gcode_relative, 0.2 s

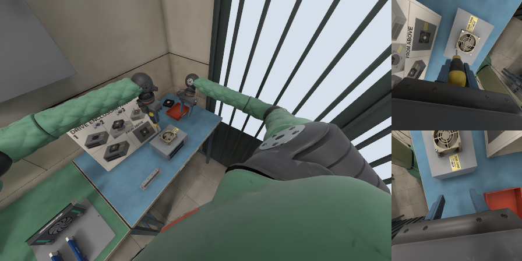R 684 -402 163, -12 41 -91, 96 28 0, 60. L 655 -186 262, 0 -1 -100, -91 -42 1, 29. Base. Head -38 50. Camera 126 -54 768, 50 -39 -77, -62 -79 0

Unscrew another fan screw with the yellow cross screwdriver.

T2 G91 G1 X-0.6 Y-0.9 Z0.5 A0.1 B0.1 C-22.3 S0.0
